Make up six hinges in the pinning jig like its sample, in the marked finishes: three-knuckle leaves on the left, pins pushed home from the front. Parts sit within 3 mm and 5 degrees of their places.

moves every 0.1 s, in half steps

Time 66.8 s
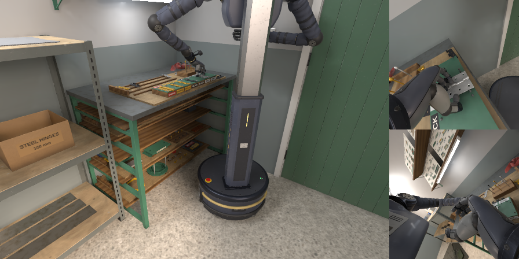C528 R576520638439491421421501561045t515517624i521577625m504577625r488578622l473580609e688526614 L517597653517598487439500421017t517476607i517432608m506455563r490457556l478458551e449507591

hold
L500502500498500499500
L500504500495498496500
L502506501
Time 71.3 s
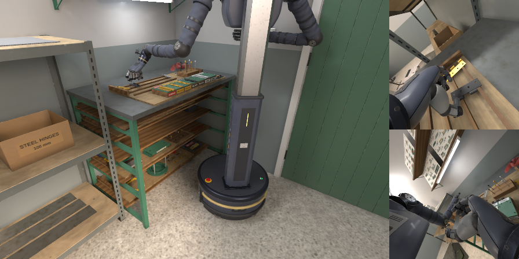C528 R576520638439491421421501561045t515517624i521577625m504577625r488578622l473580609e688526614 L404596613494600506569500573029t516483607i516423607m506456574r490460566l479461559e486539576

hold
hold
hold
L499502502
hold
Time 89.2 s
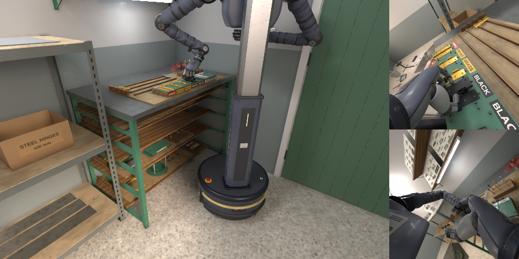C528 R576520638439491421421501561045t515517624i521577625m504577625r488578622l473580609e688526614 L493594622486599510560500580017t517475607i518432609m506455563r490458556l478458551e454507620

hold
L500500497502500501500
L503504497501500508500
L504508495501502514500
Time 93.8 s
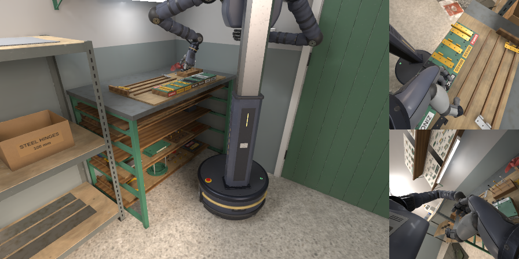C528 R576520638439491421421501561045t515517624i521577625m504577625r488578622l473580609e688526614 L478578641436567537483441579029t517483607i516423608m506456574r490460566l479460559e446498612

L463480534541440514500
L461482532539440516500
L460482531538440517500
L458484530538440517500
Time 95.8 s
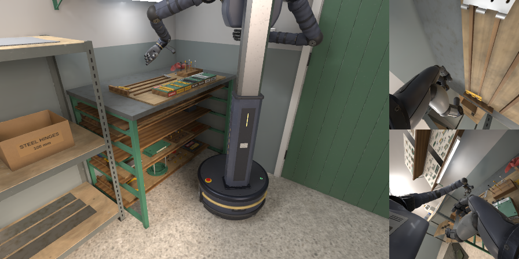C528 R576520638439491421421501561045t515517624i521577625m504577625r488578622l473580609e688526614 L420574650469545416564445447029t517483607i516423608m506456574r490460566l479461560e445496609

L442518476532442528500
L446520471532440528500e500502497
L448520468532440528500
L447518464532440528500
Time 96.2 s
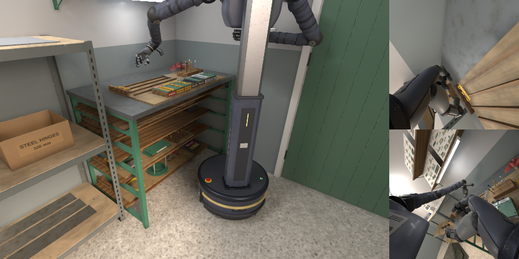C528 R576520638439491421421501561045t515517624i521577625m504577625r488578622l473580609e688526614 L409579644497562421592472474029t517483607i516423608m506456574r490460566l479461560e445497609

L451520459533440526500
L454518455533440526500
L457518452533440526500
L463518449533440526500
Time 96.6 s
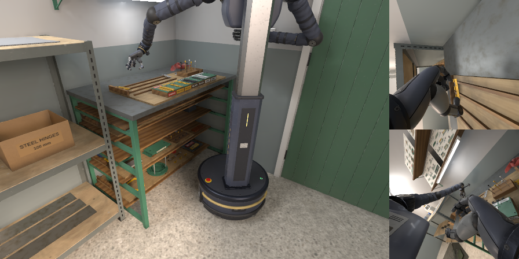C528 R576520638439491421421501561045t515517624i521577625m504577625r488578622l473580609e688526614 L399584635515580443599492515029t517483607i516423608m506456574r490460566l479461560e445498605

L467516444533440523500
L469514441535440520500
L473512437538440520500
L478506431540442519500
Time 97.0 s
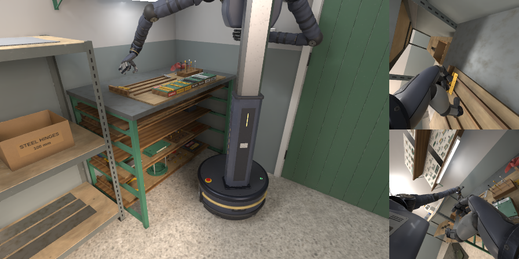C528 R576520638439491421421501561045t515517624i521577625m504577625r488578622l473580609e688526614 L393588623520595475582498557029t517483607i516423608m506456574r490460566l479461560e443493597

L484500427541442514500
L491494428540446509500
L497494434539452505500
L501504450530466502500i500501500
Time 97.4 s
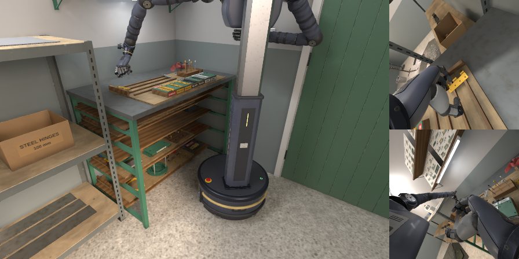C528 R576520638439491421421501561045t515517624i521577625m504577625r488578622l473580609e688526614 L390588609514598513553481583029t517483607i516423608m506456574r490460566l479461560e439476589

L501516469520480502500
L500514484
L500504494501498498500
hold
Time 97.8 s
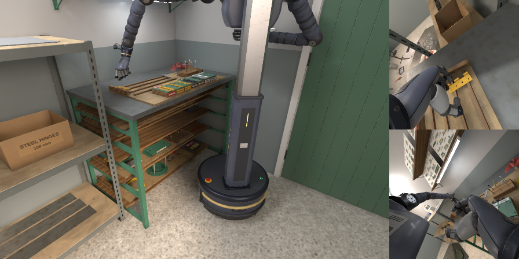C528 R576520638439491421421501561045t515517624i521577625m504577625r488578622l473580609e688526614 L390590605512597523546474585028t517483607i516423608m506456574r490460566l479461560e438474589

L500500500
hold
Lt498504503i499496503
L501504498t499508511i499488515
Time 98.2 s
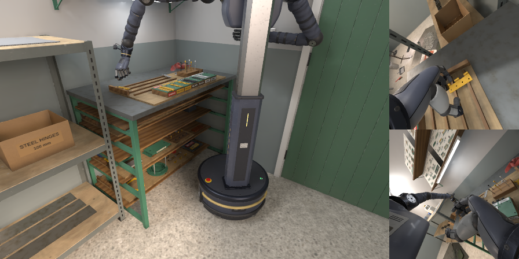C528 R576520638439491421421501561045t515517624i521577625m504577625r488578622l473580609e688526614 L390590605513597523545474585029t516484607i516423609m506456574r490460566l479461560e438475589

L501510498t499515517i499482517
L501516498t499524513i500477510
L503520500t501520506i501484502
L502522501t501513500
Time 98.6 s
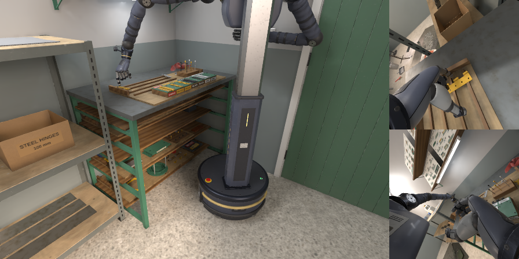C528 R576520638439491421421501561045t515517624i521577625m504577625r488578622l473580609e688526614 L390593605513597523546474585066t515507624i515397624m506456574r490460566l479461560e439478588

L500524500t500505499
L500522500
L500520500
L500514500
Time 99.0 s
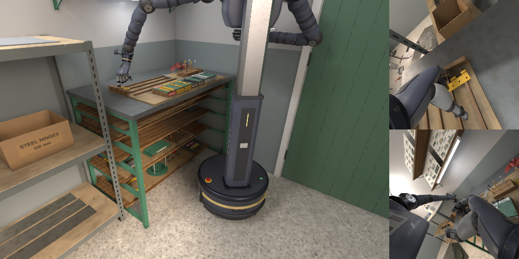C528 R576520638439491421421501561045t515517624i521577625m504577625r488578622l473580609e688526614 L390598605513597523546474585072t515512623i515394624m506456574r490460566l479461560e440485587

L502506501
L503502505
L506500511
L510500516
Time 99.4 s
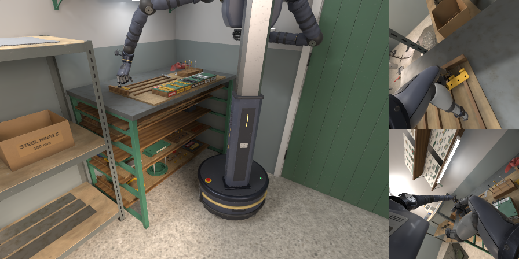C528 R576520638439491421421501561045t515517624i521577625m504577625r488578622l473580609e688526614 L391599606513597523545474585072t515512623i515394624m506456574r490460566l479461560e441486587

L510498519
L510500519
L508500515
L506500508
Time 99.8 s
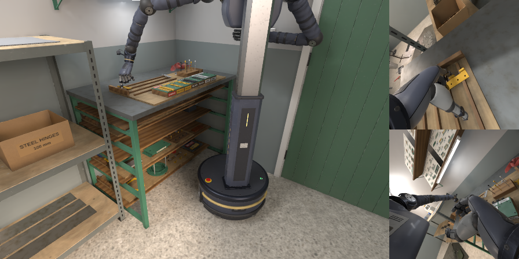C528 R576520638439491421421501561045t515517624i521577625m504577625r488578622l473580609e688526614 L393599610513597523546474585072t515512623i515394624m506456574r490460566l479461560e441486587

L502498501
L500494497
L498486496
L497470497
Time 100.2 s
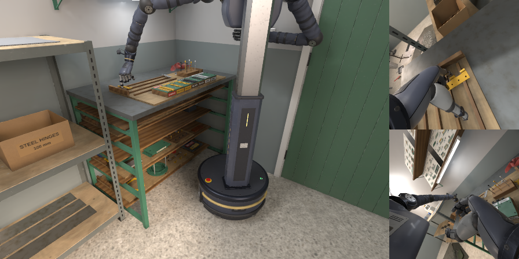C528 R576520638439491421421501561045t515517624i521577625m504577625r488578622l473580609e688526614 L393598610512597523546474585072t515512623i515394624m506456574r490460566l479461560e440484587

L500460497
L501472498
hold
hold
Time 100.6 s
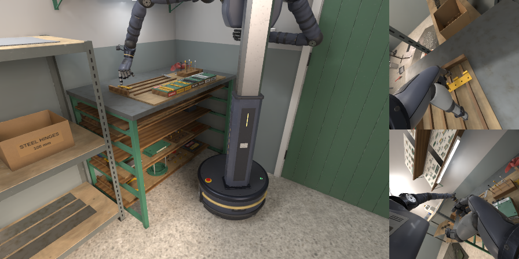C528 R576520638439491421421501561045t515517624i521577625m504577625r488578622l473580609e688526614 L393592610512597523546474585072t515512623i515394624m506456574r490460566l479461560e439477588

hold
L496500505487498502500t500496501i500504501
L495500506474496509500t500489502i500511502
L495506490473496519500t500489501i500513501
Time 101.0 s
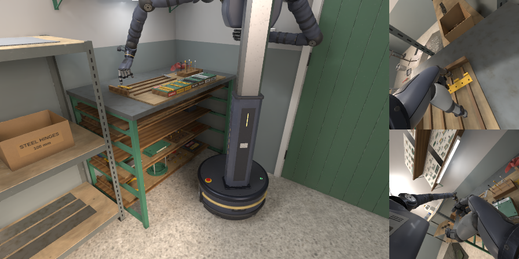C528 R576520638439491421421501561045t515517624i521577625m504577625r488578622l473580609e688526614 L392593610508599511545487588061t515505625i515402625m506456574r490460566l479461560e440482589

L497512470478498526500t500488499i500514495
L506518460489504522500t500490494i500511490
L515520462498508517500t499489488i500513483
L513512476502506510500t500488484i500509487
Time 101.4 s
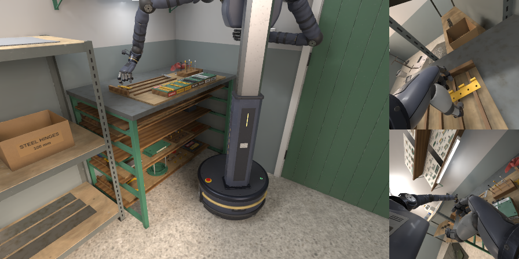C528 R576520638439491421421501561045t515517624i521577625m504577625r488578622l473580609e688526614 L393597601493600504549500587037t515490617i516420612m506456574r490460566l479461560e440484588

L504504493t500495491i500504493
Lt501495493i501501498
Lt500496499i500503500r500500499l500500499
L497502503t500497497i500503499r501500500l500499500
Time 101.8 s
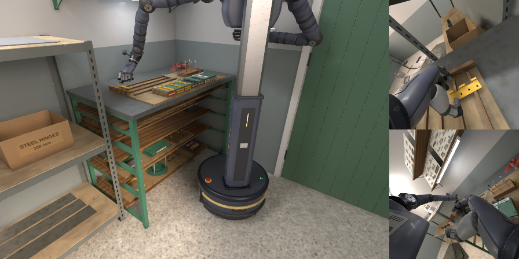C528 R576520638439491421421501561045t515517624i521577625m504577625r488578622l473580609e688526614 L393597601492600505549500587028t516483608i516424608m506456574r490460566l479461559e440483587

L485522508t500499499i500502499r501500500l500499500e508536507
L474542514t500493498i501507498m500500498r500500498l500500499
L482540514t500498499i500501500m500500501r499500500l500501500
L496528505t501495498i501504499m500500499r499500499l500500499
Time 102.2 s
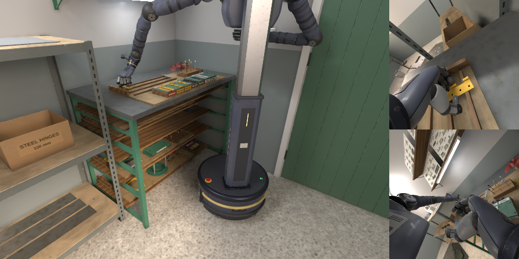C528 R576520638439491421421501561045t515517624i521577625m504577625r488578622l473580609e688526614 L389604604493600505549500587022t516479606i517428607m506456573r490460565l479461559e443494589

L500516500500500500500t501502500i500497501m500500501r500500501l500500501
L501510498m500500501r500500501
Li499497501
hold
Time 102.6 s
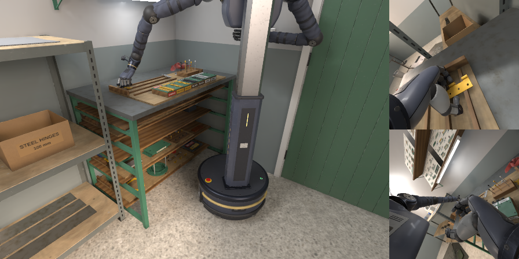C528 R576520638439491421421501561045t515517624i521577625m504577625r488578622l473580609e688526614 L389606604493600505549500587025t517481606i517426608m506456574r490460566l478461560e444497589

hold
hold
Lt500495500i501505500
hold
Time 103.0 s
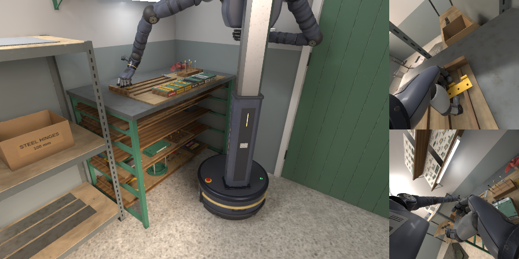C528 R576520638439491421421501561045t515517624i521577625m504577625r488578622l473580609e688526614 L389606604493600505549500587024t517480607i516427608m506456574r490460566l478461560e444497589

Lt500496500
Lt500497500i500505500
Lt500501500i500501500
Lt500499499i500503499m500500497r500500498l501500498
Lr500500497
Lt501496499i501505499m500500497l501500497
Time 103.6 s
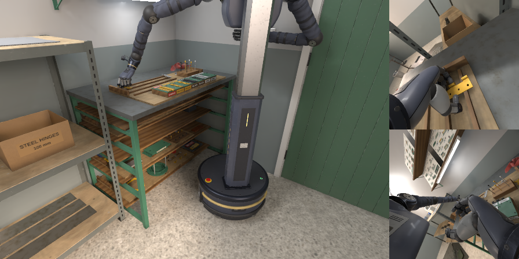C528 R576520638439491421421501561045t515517624i521577625m504577625r488578622l473580609e688526614 L389606604493600505549500587018t517477606i517431608m506456572r490460564l479461558e444497589

Lt500496499m500500497r500500497
Li501505499m500500497r500500497l500500497
Lm500500497
Lm500500497r500500497l500500498
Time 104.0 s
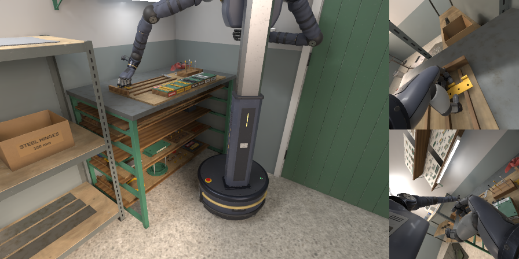C528 R576520638439491421421501561045t515517624i521577625m504577625r488578622l473580609e688526614 L389606604493600505549500587018t517476607i517432608m507456569r490460561l479461555e444497589

Lm500500497l500499498
hold
Lm500499498r500499499l500499498
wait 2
L500498500t500494498i501507497m500500499r500499499l500499499
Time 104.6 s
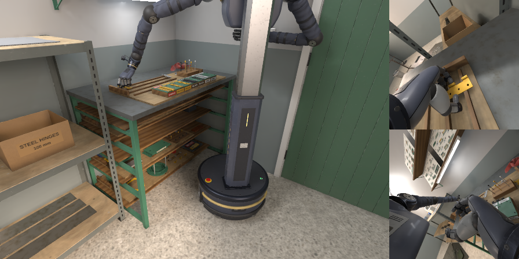C528 R576520638439491421421501561045t515517624i521577625m504577625r488578622l473580609e688526614 L389606604493600505549500587018t517476607i517432608m506455565r490459559l478460552e444497589

L500492500t500493498
L499484502t500492497i501508497m500500498r500499498
L502476504499502502500t501492497
L507470514496508505500r499499499
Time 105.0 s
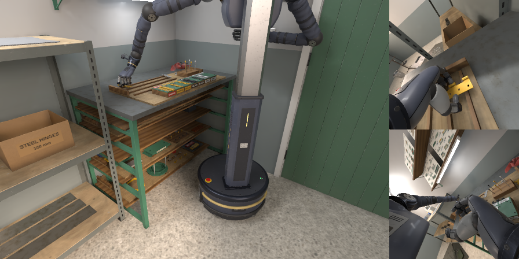C528 R576520638439491421421501561045t515517624i521577625m504577625r488578622l473580609e688526614 L389603604492600504549500587018t516476607i517432607m507455563r490458557l478459552e443493589

L512466529496514507500
L522462551494524510500
L531456567490532515500
L542450579490538515500
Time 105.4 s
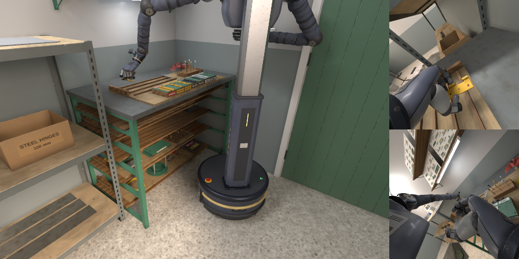C528 R576520638439491421421501561045t515517624i521577625m504577625r488578622l473580609e688526614 L394594614485599501563509577017t517476607i517432607m507455563r490458557l478459552e441487590

L551444585491544513500
L558442580492546512500
L564440575495548512500
L572440566498550511500
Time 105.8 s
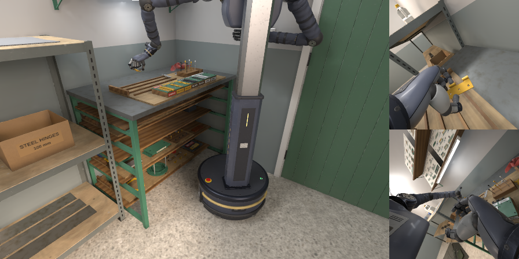C528 R576520638439491421421501561045t515517624i521577625m504577625r488578622l473580609e688526614 L406581632475597502584520550017t517476607i517432607m507455563r490458557l478459552e439480591

L576440559499552510500
L581442547501556511500
L584444534501558514500
L582450519500558516500
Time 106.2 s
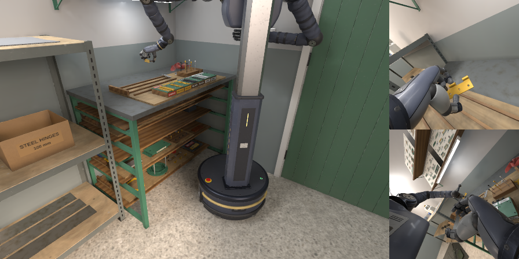C528 R576520638439491421421501561045t515517624i521577625m504577625r488578622l473580609e688526614 L421569643470595512595528517017t517476607i517432607m507455563r490458557l478459552e438472591

L580456506498558517500
L578466493497558519500
L574474482496556520500
L570486471492556522500
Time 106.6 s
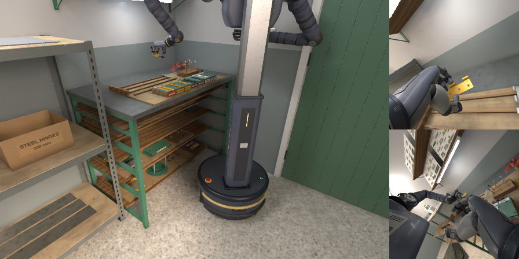C528 R576520638439491421421501561045t515517624i521577625m504577625r488578622l473580609e688526614 L440559643465590526586542470017t517476607i517432607m507455563r490458557l478459552e438467591

L567496463489556522500
L564506455484554521500
L559516448483554520500
L554528441480554517500
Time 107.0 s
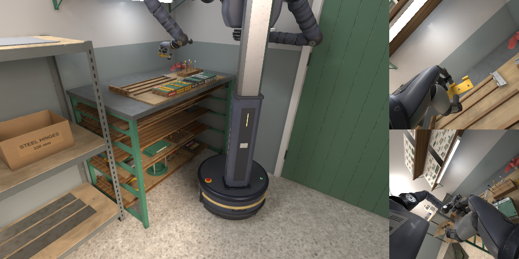C528 R576520638439491421421501561045t515517624i521577625m504577625r488578622l473580609e688526614 L455560634463587532558549434017t517476607i517432607m507455563r490458557l478459552e438469589

L550538434478554513500
L542546431475554507500
L535550430473554503500
L525552432473554498500
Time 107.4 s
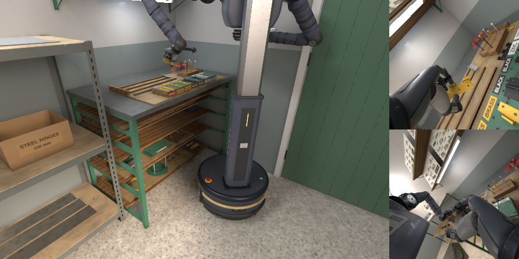C528 R576520638439491421421501561045t515517624i521577625m504577625r488578622l473580609e688526614 L465570619469590529521537409017t517476607i517432607m507455563r490458557l478459552e438471587

L520554435473554495500
L516552437473554492500
L512548438472554489500
L506544441472552489500
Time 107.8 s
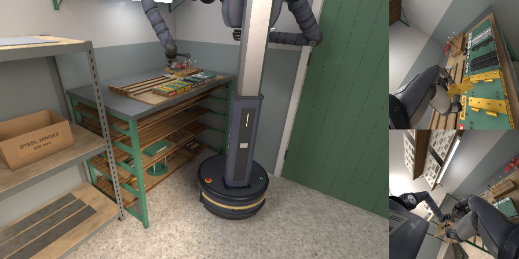C528 R576520638439491421421501561045t515517624i521577625m504577625r488578622l473580609e688526614 L469581604485597520482517403017t517476607i517432607m507455563r490458557l478459552e438469588

L504540447474552488500
L502534452474550488500
L501532456477546490500
L499534470483534493500
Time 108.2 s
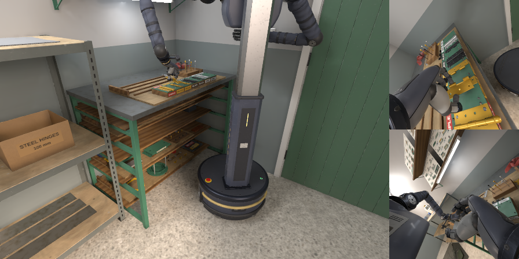C528 R576520638439491421421501561045t515517624i521577625m504577625r488578622l473580609e688526614 L471590592497600505448503415017t517476607i517432607m507455563r490458557l478459552e438468588

L500536484490518496500
L501522496496508499500
L500506500498502499500
hold
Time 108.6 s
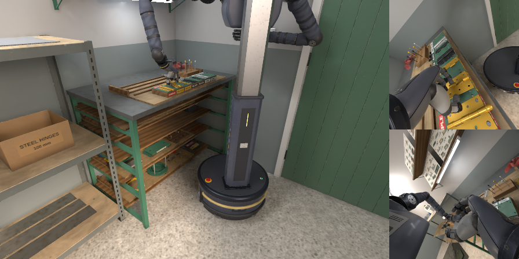C528 R576520638439491421421501561045t515517624i521577625m504577625r488578622l473580609e688526614 L471595590500600500440500420017t517476607i517432607m507455563r490458557l478459552e438471587

hold
hold
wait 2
L503498500
Lt499492496i501507498r500499499l500500499
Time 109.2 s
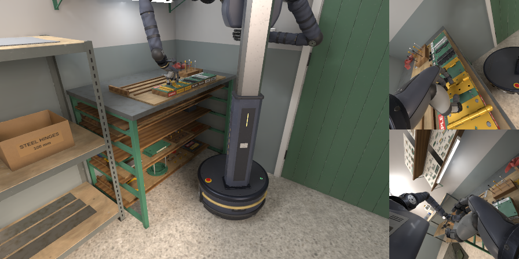C528 R576520638439491421421501561045t515517624i521577625m504577625r488578622l473580609e688526614 L471595590500600500440500420017t517476607i517432607m507455563r490458557l478459552e438471587

hold
hold
L499506502487502481500
L496508502481504476500
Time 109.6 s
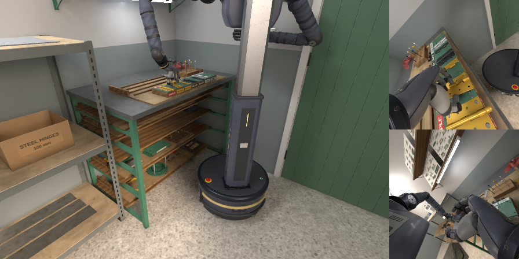C528 R576520638439491421421501561045t515517624i521577625m504577625r488578622l473580609e688526614 L471595590506600496440500420017t516475607i517432608m507455563r490457556l478459551e438471587

L494504500489502488500
hold
hold
hold
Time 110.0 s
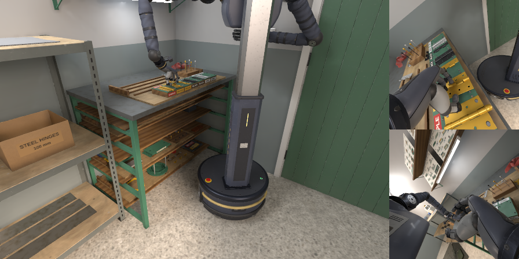C528 R576520638439491421421501561045t515517624i521577625m504577625r488578622l473580609e688526614 L471596590511599492439500421017t516475607i517432608m507455563r490457556l478459551e438472587

L500500500499494502500
L500502500497490503500
L499504502499492502500
hold
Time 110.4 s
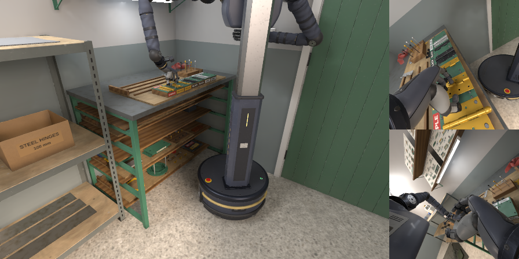C528 R576520638439491421421501561045t515517624i521577625m504577625r488578622l473580609e688526614 L471596590510599491443498418017t516475607i517432608m507455563r490457556l478459551e438472587

L496502502
L496502502
L499502502
L500502500
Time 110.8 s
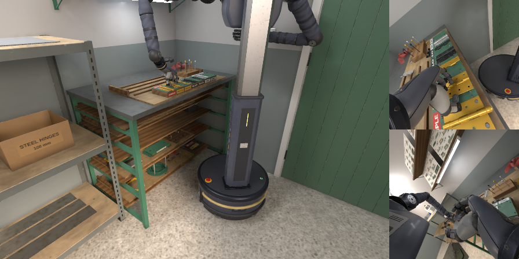C528 R576520638439491421421501561045t515517624i521577625m504577625r488578622l473580609e688526614 L470597590510599491444498417017t516475607i517432608m507455563r490457556l478459551e438472587

L500502500
L500504500
L501504498
L501502498t502493497
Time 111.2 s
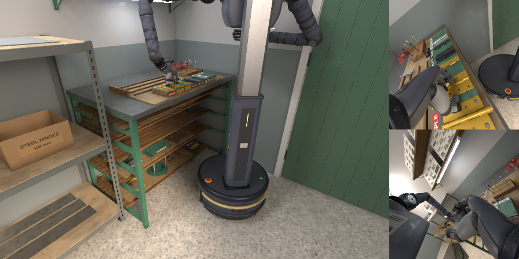C528 R576520638439491421421501561045t515517624i521577625m504577625r488578622l473580609e688526614 L470598590510599491443499418017t516475607i517432608m507455563r490457556l478459551e439473586

L501502498
hold
hold
hold
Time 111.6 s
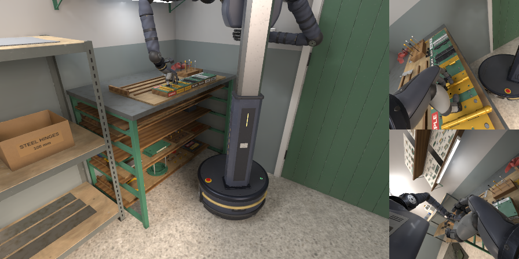C528 R576520638439491421421501561045t515517624i521577625m504577625r488578622l473580609e688526614 L470598590510599491443498418017t517476607i517432608m507455563r490457556l478459551e439473586

L502502501502504501500
L502504501503506500500
L500504503
L500502503
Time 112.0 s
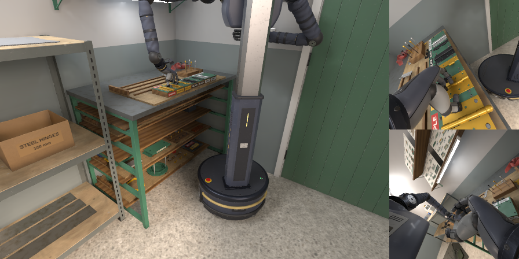C528 R576520638439491421421501561045t515517624i521577625m504577625r488578622l473580609e688526614 L471599590510599492441500419017t517476607i517432608m507455563r490457556l478459551e439474586

L502502501
L500502500
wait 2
Lt500496498i501504499
L500500500t500501500i500501500
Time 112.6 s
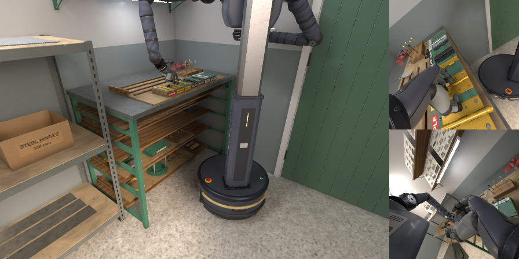C528 R576520638439491421421501561045t515517624i521577625m504577625r488578622l473580609e688526614 L471599590510599492441500419017t517476607i517432608m507455563r490457556l478459551e439474586

Lt500502500i500499500
L500498500t499503500i499497500
L500496500t499504500i499495500
L501492498t499506500i499492500m500501503r500501502l500501501
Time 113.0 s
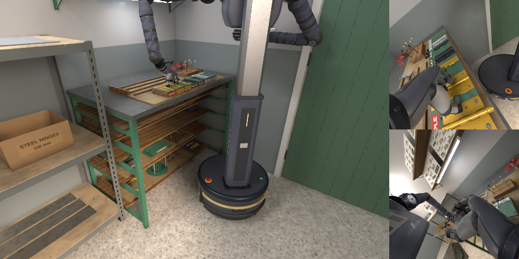C528 R576520638439491421421501561045t515517624i521577625m504577625r488578622l473580609e688526614 L471598590510599492441500419022t517479607i517429608m507455563r490457556l478459551e439474586

L501480498502500501500m500500506r501503503l501502505
L504470501504498501500m500500506r500502506l501501504
L520464507513496503500m500500506r500501504l501502504
L540464519522492506500m500501505l501501504
